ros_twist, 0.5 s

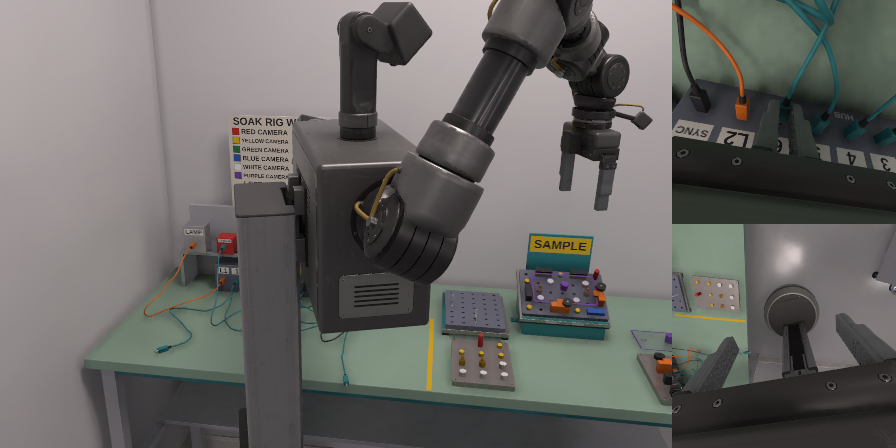R 456 -28 559, 0 0 -100, 0 -100 0, 110. L 39 743 54, 13 40 -91, -95 32 0, 12. Base. Camera -160 -1023 883, 16 93 -33, 99 -17 0

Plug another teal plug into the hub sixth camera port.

right_twist: {linear: {x: 0.000, y: 0.000, z: 0.000}, angular: {x: 0.00, y: 0.00, z: 0.00}}
right_gripper: {position: 0.110}
left_twist: {linear: {x: 0.009, y: 0.025, z: 0.001}, angular: {x: 0.00, y: 0.00, z: 0.00}}
left_gripper: {position: 0.000}
cmd_vel: {linear: {x: 0.000, y: 0.000}, angular: {z: 0.000}}
